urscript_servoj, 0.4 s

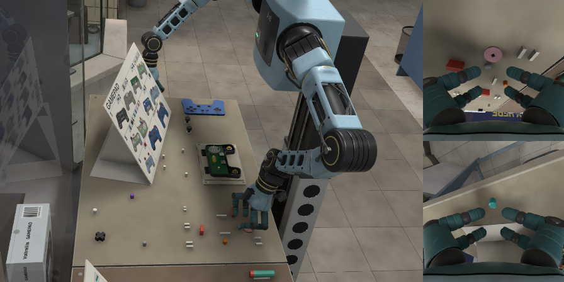R joints 60 64 -106 81 99 -38 -151, 424 -363 16, 9 23 -97, -94 33 0, 22, tips 19 -19 109, 19 19 109, -19 19 109, -19 -19 109. L joints -36 77 -47 132 -17 -56 16, 168 302 28, 33 9 -94, -25 97 0, 34, tips 19 25 110, 19 -25 110, -19 -25 110, -19 25 110. Torso joints 892. Base. Camera 520 1326 1069, -18 -79 -58, -98 13 12
servoj([1.0536, 1.1159, -1.8436, 1.4104, 1.7195, -0.6628, -2.6393]) # right
rq_move(205) # right
set_thumb([0.019, -0.019, 0.109]) # right
set_index([0.019, 0.019, 0.109]) # right
set_middle([-0.019, 0.019, 0.109]) # right
set_ring([-0.019, -0.019, 0.109]) # right
servoj([-0.6285, 1.3457, -0.8248, 2.2970, -0.3028, -0.9688, 0.2743]) # left
rq_move(177) # left
set_thumb([0.019, 0.025, 0.110]) # left
set_index([0.019, -0.025, 0.110]) # left
set_middle([-0.019, -0.025, 0.110]) # left
set_ring([-0.019, 0.025, 0.110]) # left
set_torso([0.892])
set_base([0.000, 0.000, 0.0000])

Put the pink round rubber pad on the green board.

rq_move(204) # right
set_index([0.019, 0.020, 0.109]) # right
set_ring([-0.019, -0.019, 0.110]) # right
servoj([-0.6259, 1.3360, -0.8264, 2.2887, -0.3032, -0.9677, 0.2698]) # left
rq_move(176) # left
set_thumb([0.019, 0.026, 0.110]) # left
set_ring([-0.019, 0.026, 0.110]) # left
